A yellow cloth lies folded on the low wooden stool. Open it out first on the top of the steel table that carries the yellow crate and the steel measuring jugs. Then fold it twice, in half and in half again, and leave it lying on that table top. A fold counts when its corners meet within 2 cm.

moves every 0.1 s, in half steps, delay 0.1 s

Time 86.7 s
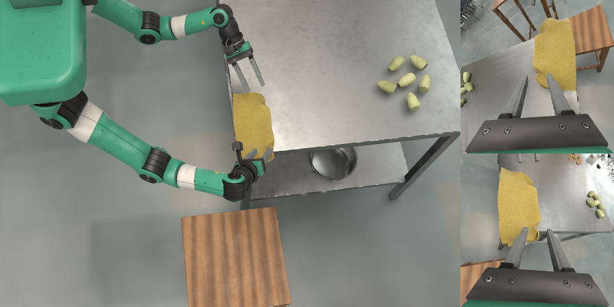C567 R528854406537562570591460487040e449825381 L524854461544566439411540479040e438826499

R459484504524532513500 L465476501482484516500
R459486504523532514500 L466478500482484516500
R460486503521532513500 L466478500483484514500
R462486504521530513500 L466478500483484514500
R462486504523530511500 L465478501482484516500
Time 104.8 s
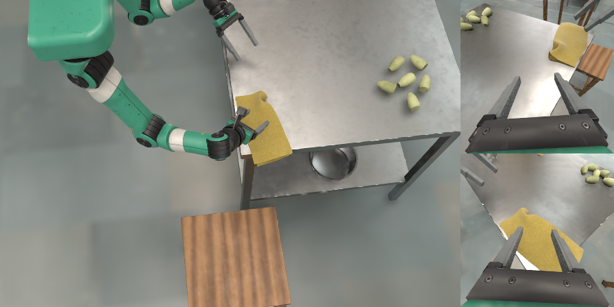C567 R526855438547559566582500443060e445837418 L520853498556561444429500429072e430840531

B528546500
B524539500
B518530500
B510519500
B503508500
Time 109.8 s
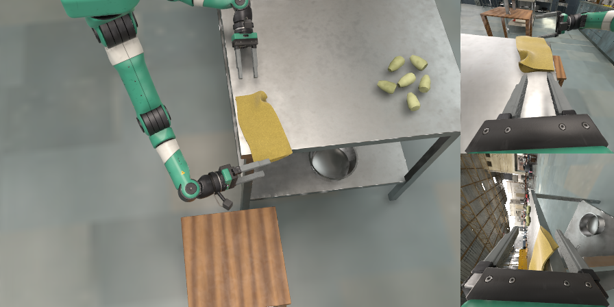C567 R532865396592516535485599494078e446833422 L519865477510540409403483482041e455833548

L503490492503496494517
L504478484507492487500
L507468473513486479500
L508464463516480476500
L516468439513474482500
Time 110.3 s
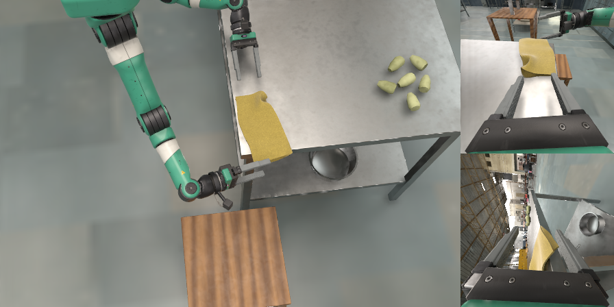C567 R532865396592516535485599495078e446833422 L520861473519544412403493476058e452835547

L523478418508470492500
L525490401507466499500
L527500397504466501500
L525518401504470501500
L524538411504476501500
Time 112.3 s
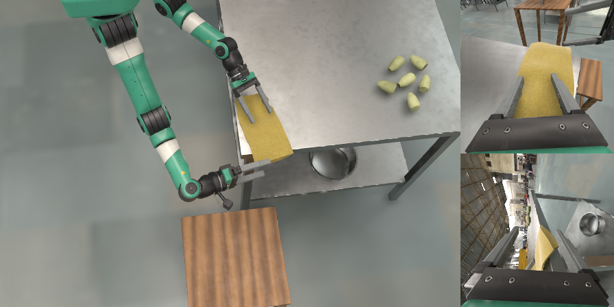C567 R532864396592516535485599495078e446833422 L530869441547549427416500445058e454825525

hold
L497506494501508501500
L496506487501516501500
L496506484501520501500
L496506484503520500500
L494506489503516500500
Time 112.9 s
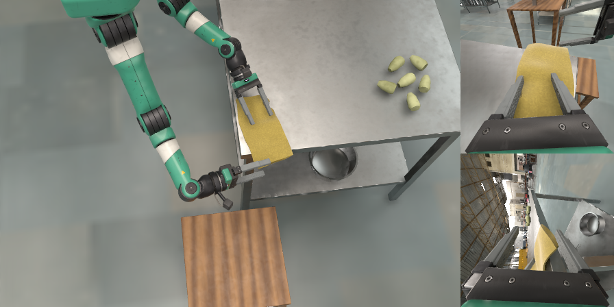C567 R532864396592516535485599495078e446833422 L530869439541549423412500453058e458822523

L494506492501512501500
L496506496501508501500
hold
hold
hold
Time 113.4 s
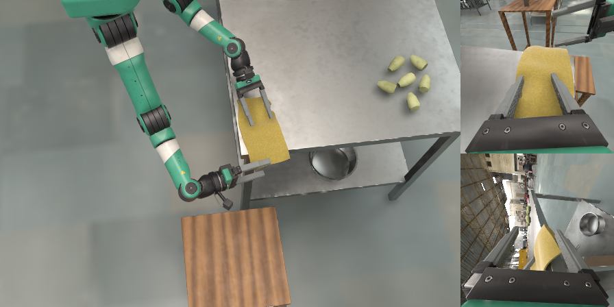C567 R532865396592516535485599495078e446833422 L529869438536550421409500459058e462817522

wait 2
R504524501499500504500
R513548507496500507500
R530560527499500504500
R542554545501500499500
R548534554503500494500
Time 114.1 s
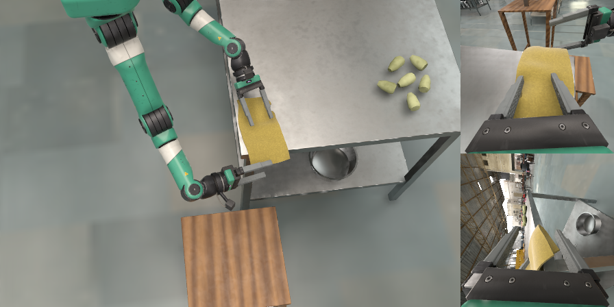C567 R534871398592518535483598493078e449831420 L529869438536550421409500459058e462817522

R544516549503502492500
R534504540503502492500
R524502530503500492500
R513500516
hold
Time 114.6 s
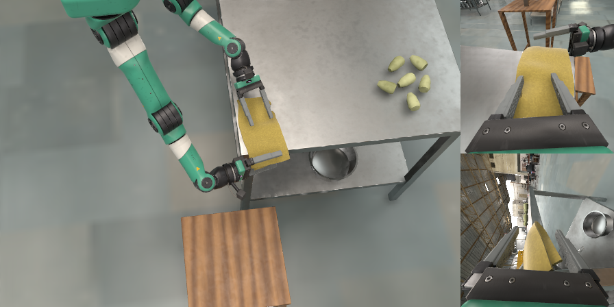C567 R543875408593512535489599496078e456828421 L529869438536550421409500459058e462817522

hold
hold
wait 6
R500498500500500500497
R500494500
R500492500
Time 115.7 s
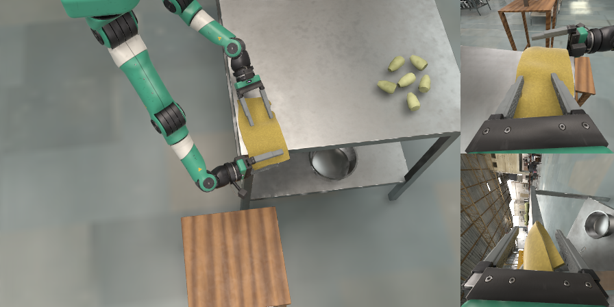C567 R544875409593511536490599496078e458827419 L529869438535550421409500459058e462817522

R499492501500500500497
R499494501
R499494501500500500497
R500494500
R500496500500500500497
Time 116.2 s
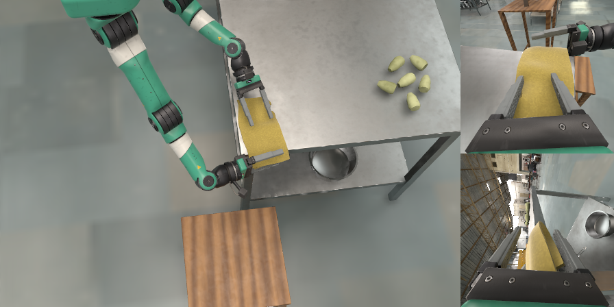C567 R544873409593511536490599496069e455830423 L529869438535550421409500459058e462817522

hold
R499500501500500500497
hold
R499500501500500500497
hold
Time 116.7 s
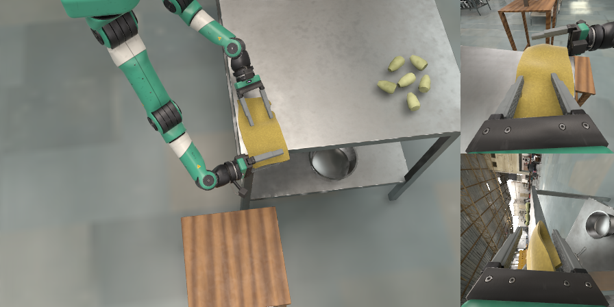C567 R544873409593511536490599496063e454831423 L529869438535550421409500459058e462817522

R500500500500500500497
hold
R500500500500500500497
hold
R499500501500500500497
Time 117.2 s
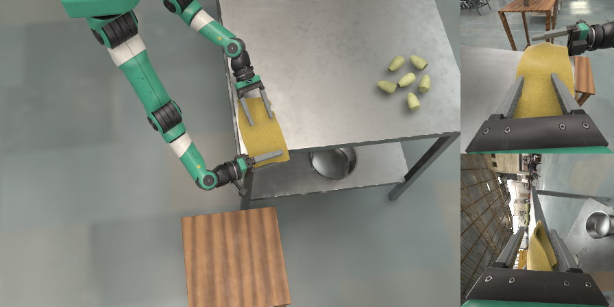C567 R544873409593511536490599496054e454831423 L529869438535550421409500459058e462817522

hold
R497502500500500500497
hold
R500500500500500500497
hold
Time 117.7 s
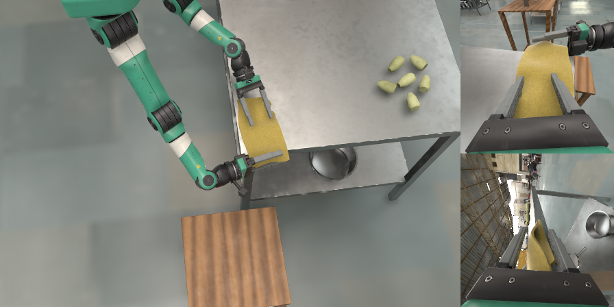C567 R544873409593511536490599496048e454831423 L529869438535550421409500459058e462817522

R500500500500500500497
hold
R499500499500500500497
hold
R499500501500500500497
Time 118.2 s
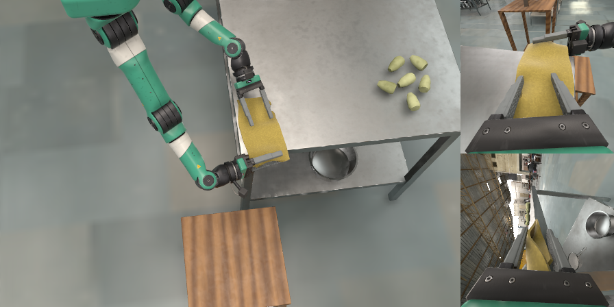C567 R544873409593511536490599496039e454831423 L529869438535550421409500459058e462817522

hold
R499500501500500500497
hold
R500500500500500500497
hold
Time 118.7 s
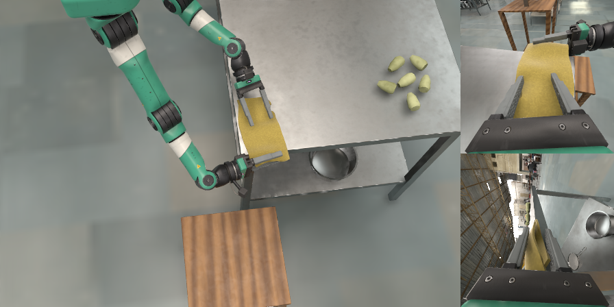C567 R544873409593511536490599496033e454831423 L529869438535550421409500459058e462817522

R500502500500500500497
hold
R499500501500500500497
hold
R499500501500500500497
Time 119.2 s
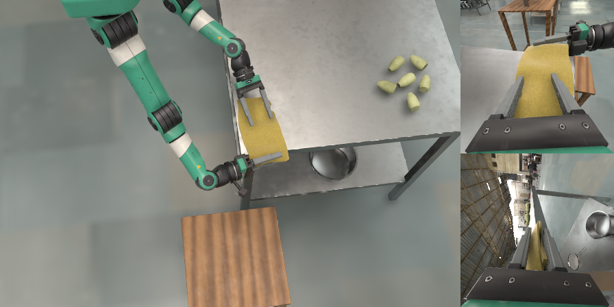C567 R544873409593511536490599496024e454831423 L529869438535550421409500459058e462817522

L496500501
R500500500500500500497 L494482506
L494460514500502500500
R500500500500500500497 L494446540501506501500
L496446566503510500500
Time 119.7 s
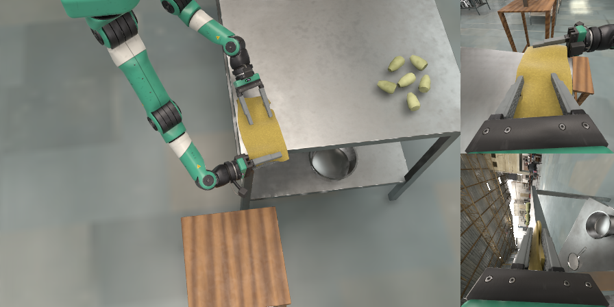C567 R544873409593511536490599496019e454831423 L529866438535550421409500460058e460820523

R500500500500500500497 L494458588504514501500
L496472598504518501500
R500502500500500500497 L499488603504524501500
L501498600504526501500
R500500500500502500497 L503508588504524501500
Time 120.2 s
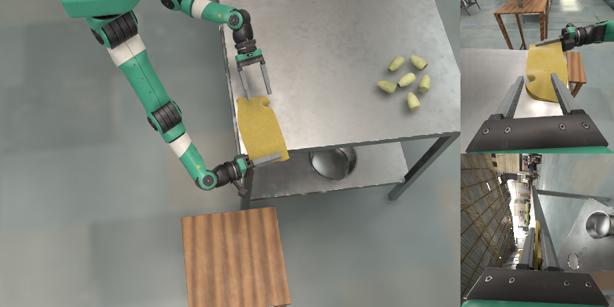C567 R544873409593511536490599496010e455830423 L527858459524553419404500471058e459828537

R500500500 L503510568501520501500
L500510548501516501500
L501508533
L501504518500506500500
hold
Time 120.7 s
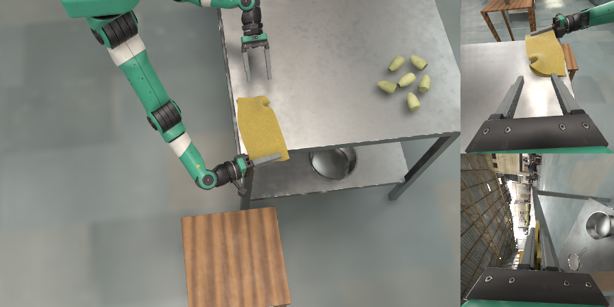C567 R544872409593510535490599496007e454831424 L528859471514554417401500483058e462827542

hold
hold
L500500497503498500460
L504496487506492500460
L511492475508486503460
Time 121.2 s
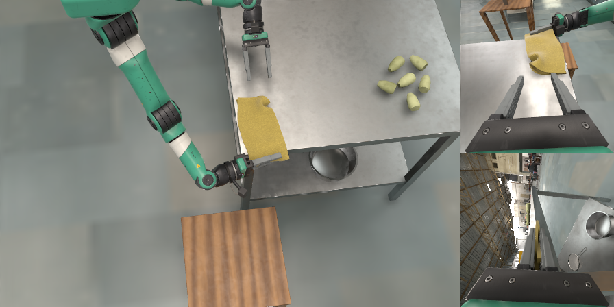C567 R544873409593510535490599496007e454831424 L528860472513554417401500484058e462826542

L518488459514478506500
L523486449518472504462
L524490442518470504500
L524498442516474504500
L524514448510482501500
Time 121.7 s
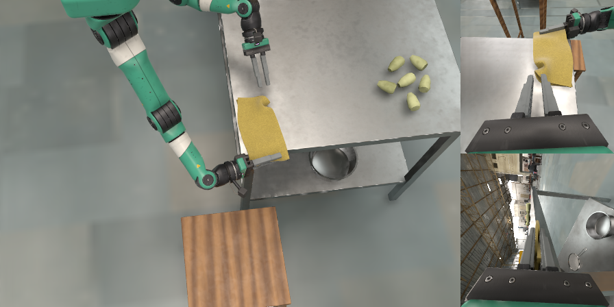C567 R544873409593510535490599496007e454831424 L532858462526564428406499466002e463822532

L521532456
L516546484
L510552513500500500500
L507546530
L506538531
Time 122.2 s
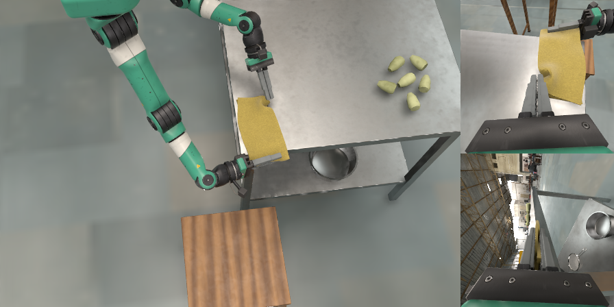C567 R544873409593510535490599496007e454831424 L536864457529567431408500461001e466818529

L504526524
L501516518
L500510511
hold
hold
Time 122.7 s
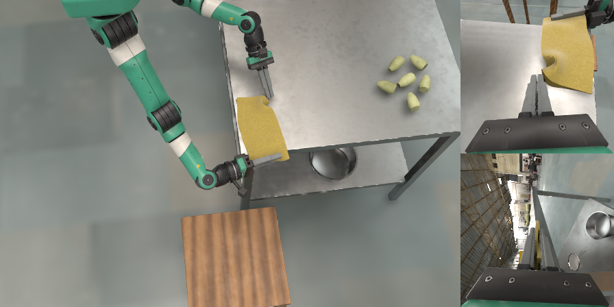C567 R544873409593510535490599496007e454831424 L537870462529567431408500461001e466820532

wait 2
L500500506
L500500511
L500500517
L500500520
L500500520
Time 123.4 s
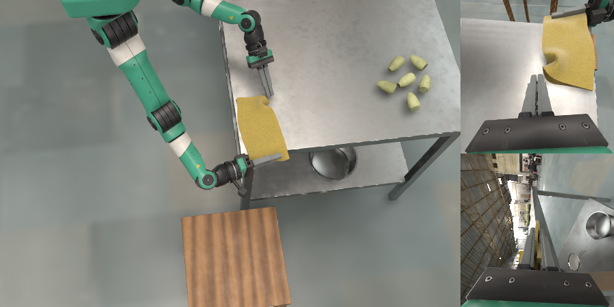C567 R544873409593510535490599496007e454831424 L537870464529567431408500461001e465821533

L500500517
L499500513
L500500508
L500500506
hold
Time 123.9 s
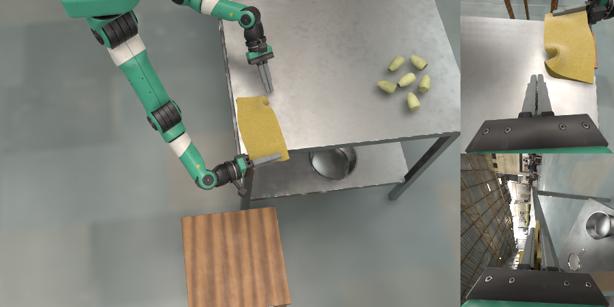C567 R544873409593510535490599496007e454831424 L537870467529567431408500461001e464822535

hold
hold
L496494504496500504534
L492486508487502510500
L486478514480504514500
L482474516475504517500
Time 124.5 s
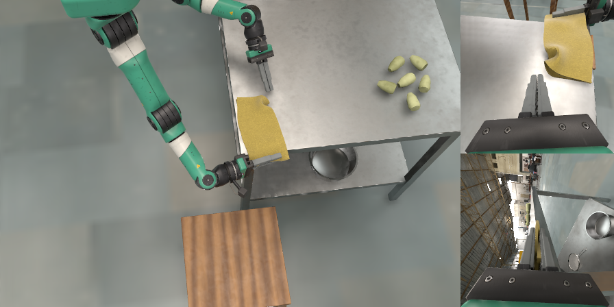C567 R544873409593510535490599496007e454831424 L536869468527565429408497461001e464823536

L483476514476504516500
L486480511480504514500
L492484508484504510500
L494488506490502507500
L496494504
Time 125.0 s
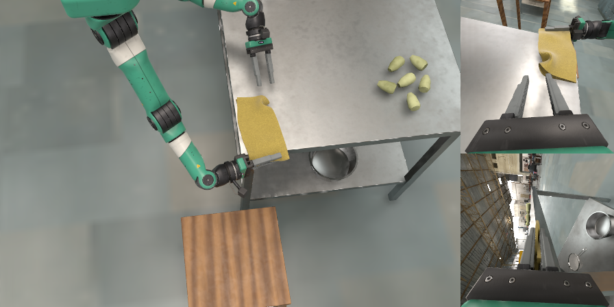C567 R544873409593510535490599496007e454831424 L533864471519555419408481466035e465824541

hold
hold
hold
L499500487
L500500472
